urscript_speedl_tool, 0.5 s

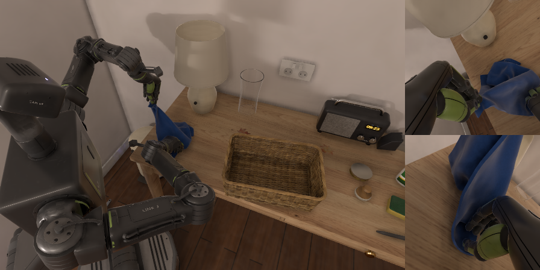R -161 845 678, 6 99 15, 35 -16 92, 13, tips 15 33 124, 21 61 125, 4 61 125, -13 62 122, -28 64 109. L -213 622 768, -9 98 -20, -40 -21 -89, 0, tips 14 -42 123, 21 -46 124, 2 -49 126, -13 -47 121, -28 -49 109. Camera 863, -2 73 68, 100 3 0

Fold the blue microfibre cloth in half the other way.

speedl(in_tool([0.001, 0.008, 0.000, 0.05, 0.00, 0.01]), a=5) # right
rq_move(175) # right
set_thumb([0.001, -0.020, 0.002]) # right
set_index([0.000, 0.012, 0.000]) # right
set_middle([0.000, 0.012, -0.001]) # right
set_ring([0.000, 0.012, 0.000]) # right
set_little([0.001, 0.013, 0.000]) # right
speedl(in_tool([0.000, -0.001, 0.000, 0.00, 0.00, 0.00]), a=5) # left
rq_move(255) # left
set_thumb([0.000, 0.000, 0.000]) # left
set_index([0.000, 0.000, 0.000]) # left
set_middle([0.000, 0.000, 0.000]) # left
set_ring([0.000, 0.000, 0.000]) # left
set_little([0.000, 0.000, 0.000]) # left
